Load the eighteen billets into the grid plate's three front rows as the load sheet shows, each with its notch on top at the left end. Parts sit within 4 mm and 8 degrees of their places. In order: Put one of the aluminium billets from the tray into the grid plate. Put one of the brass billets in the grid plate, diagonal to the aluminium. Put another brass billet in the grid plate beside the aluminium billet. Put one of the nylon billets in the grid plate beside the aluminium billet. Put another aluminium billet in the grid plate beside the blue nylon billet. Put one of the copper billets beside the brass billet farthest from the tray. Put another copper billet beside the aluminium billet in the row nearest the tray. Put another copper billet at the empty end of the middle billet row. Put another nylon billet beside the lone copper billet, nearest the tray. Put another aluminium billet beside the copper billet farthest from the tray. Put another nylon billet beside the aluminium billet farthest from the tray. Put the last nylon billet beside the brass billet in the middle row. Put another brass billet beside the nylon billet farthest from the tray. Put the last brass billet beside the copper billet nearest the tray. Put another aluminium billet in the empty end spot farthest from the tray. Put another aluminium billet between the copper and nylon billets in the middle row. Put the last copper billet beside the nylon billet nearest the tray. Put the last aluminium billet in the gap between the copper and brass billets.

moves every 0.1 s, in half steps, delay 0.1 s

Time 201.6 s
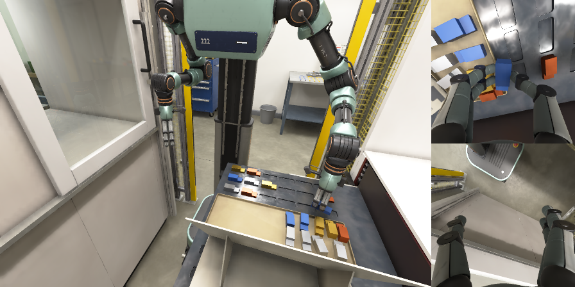C530 R449607448500600500521500402126t500425646i512574647m488574647e482550520 L602635378500600500546500589020t500518645i512482647m488482646e627539444

L541520519500466500500
L521530512500482500500
L506532505
L498526501
L497518500
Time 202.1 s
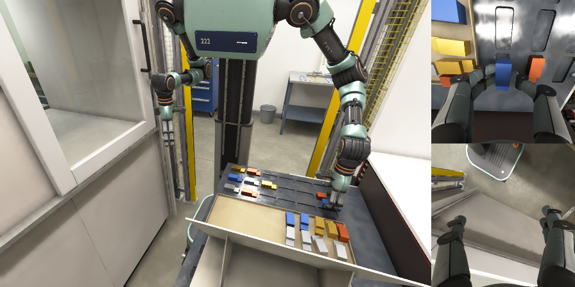C530 R449607448500600500521500402126t500425646i512574647m488574647e482550520 L609642381500600500531500595020t500518645i512482647m488482646e626540445

L497508500
L500502500
hold
L498498501500498500500
hold
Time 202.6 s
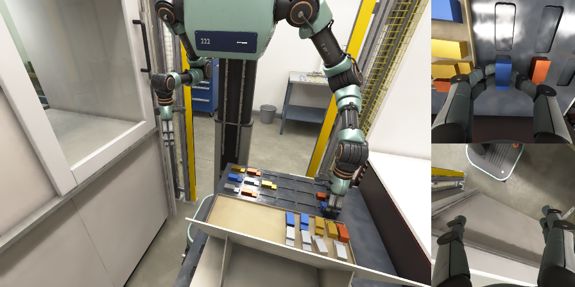C530 R449607448500600500521500402126t500425646i512574647m488574647e482550520 L609644381500600500531500595020t500518645i512482647m488482646e624542445

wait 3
L498498501
hold
hold
L496502501
L493506500499500498500
L493510500
L496512501
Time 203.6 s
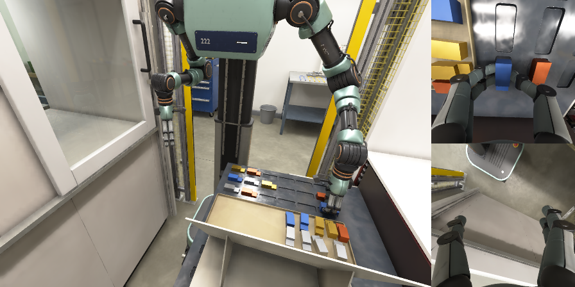C530 R449607448500600500521500402126t500425646i512574647m488574647e482550520 L608645381500600500530500595020t500518645i512482647m488482646e623543446

L498510501
L500508503
hold
L500500500
hold
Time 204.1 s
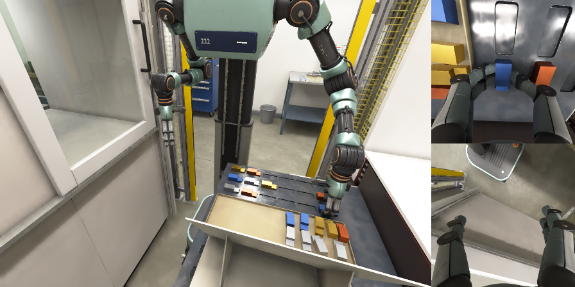C530 R449607448500600500521500402126t500425646i512574647m488574647e482550520 L608647381500600500530500595020t500518645i512482647m488482646e621545446

Lt500483493m500513496
Lt500487495i500511496m500510497
Lt500495499i500504499m500503499
L498502501t500501500i500499500m500499500
L498500501t500502500i500498500m500498500
L499496498t500503500i500497500m500497500
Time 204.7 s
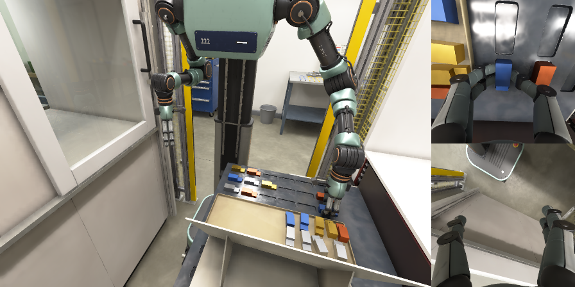C530 R449607448500600500521500402126t500425646i512574647m488574647e482550520 L608647381500600500530500595024t500521645i512480647m488480647e621545446

L499482498t500503500i500496500m500496500
L497466500t500503500
L500456503
L498454501500502500500
L486466495501512502500t500501500
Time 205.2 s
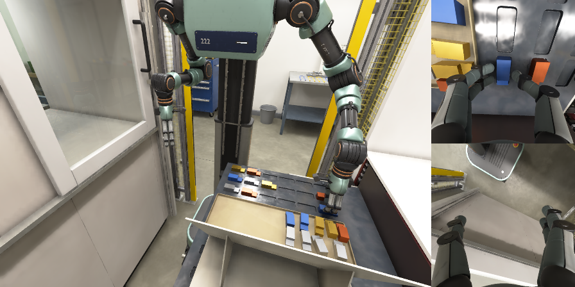C530 R449607448500600500521500402126t500425646i512574647m488574647e482550520 L608639381501600500530500595031t500524646i512476647m488476647e627539445

L471480484501526502500
L446490467500550500500
L426494453500576500500
L411498443500592500500
L403498439499598498500
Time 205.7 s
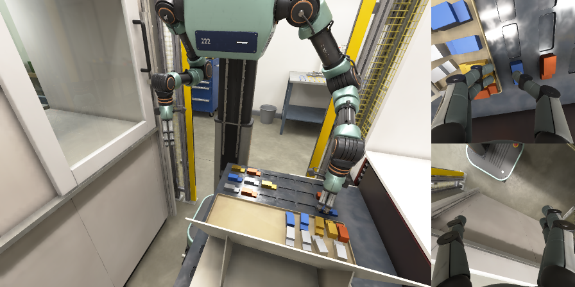C530 R449607448499600500521500402126t500425646i512574647m488574647e482550520 L592636371499600500576500565032t500525646i512476647m488476647e615549441

L400498437499600498500
L400498437500602500500
L411498446502592499500
L423498452499580498500
L448502469499556498500
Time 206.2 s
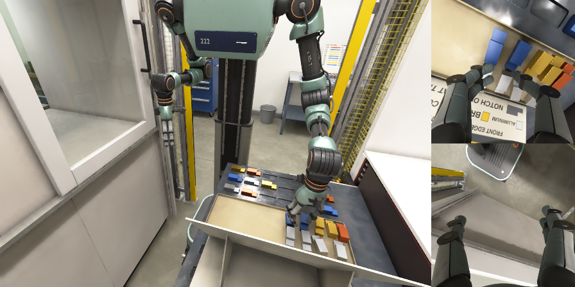C530 R449607448500600500521500402126t500425646i512574647m488574647e482550520 L569636356500600501599500490032t500525646i512476647m488476647e589561429

L469506481500534500500
L487510492498516501500
L496510501
L500506503500500500500
L501502502
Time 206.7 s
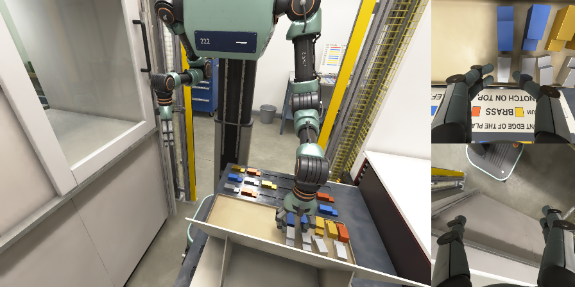C530 R449607448500600500521500402126t500425646i512574647m488574647e482550520 L563639352500600500595500468032t500525646i512476647m488476647e583562426

hold
hold
hold
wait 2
L502498503
hold
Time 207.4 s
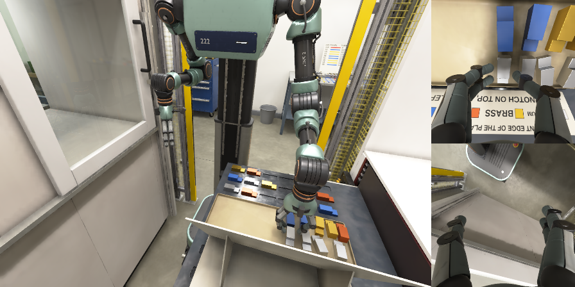C530 R449607448500600500521500402126t500425646i512574647m488574647e482550520 L563639352500600500595500468032t500525646i512476647m488476647e584562426

hold
L498498501
hold
L498500501
L500512503
L500524503
L500526503
L500520503
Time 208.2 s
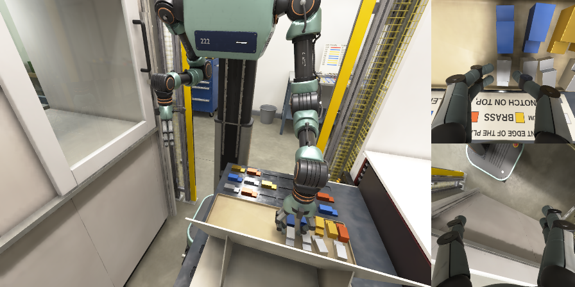C530 R449607448500600500521500402126t500425646i512574647m488574647e482550520 L563643352500600500595500468032t500525646i512476647m488476647e582562426

L498510504
hold
hold
hold
Lt500495500i500505500m500505500
hold
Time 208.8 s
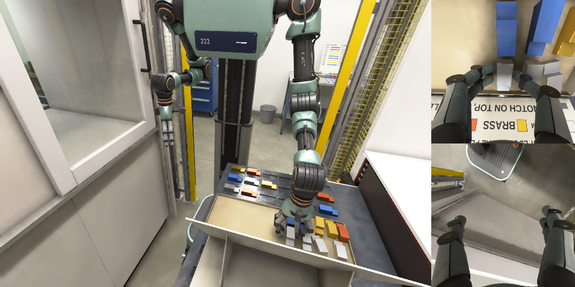C530 R449607448500600500521500402126t500425646i512574647m488574647e482550520 L563645353500600500595500468032t500525646i512476647m488476647e582562426

Lt500495500i500505500m500505500
Lt500501500i500505500m500505500
Lt500491497i500507498m500507498
Lt500481492i500514495m500513495
L500490500t500475489i500516493m500516493
L500476500t500479491i500515494m500514494
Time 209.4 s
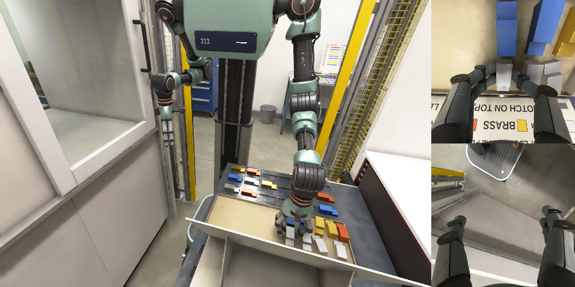C530 R449607448500600500521500402126t500425646i512574647m488574647e482550520 L563645353500600500595500468020t500519645i512482647m488482646e582562426

L501464502t500479491i500516494m500515494
L500456503t500480492
L500458510498496501500i500515494
L501472522500488500500t500481492
L503486548500474500500
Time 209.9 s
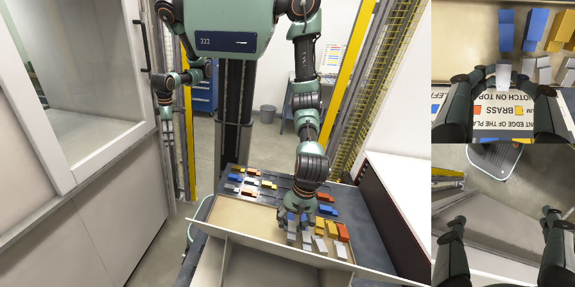C530 R449607448500600500521500402126t500425646i512574647m488574647e482550520 L563636354500600500595500470020t500519645i512482647m488482646e586562429

L501494576500458500500m500514495
L502498600500444500500
L501498613500436500500i500514495
L503498619500432500500t500482493
L503498616501432502500
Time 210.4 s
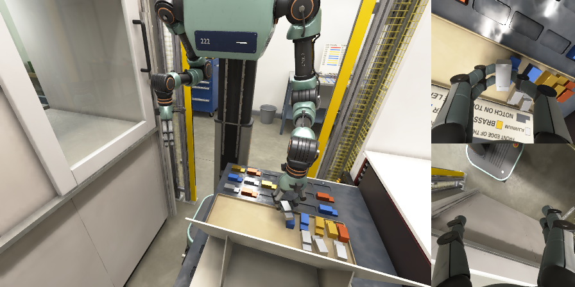C530 R449607448500600500521500402126t500425646i512574647m488574647e482550520 L564635381500600500597500524020t500519645i512482647m488482646e592560454

L503500616501432502500
L502500618500432500500
L502500618500432500500
L503500619500432500500
L503498609500436500500
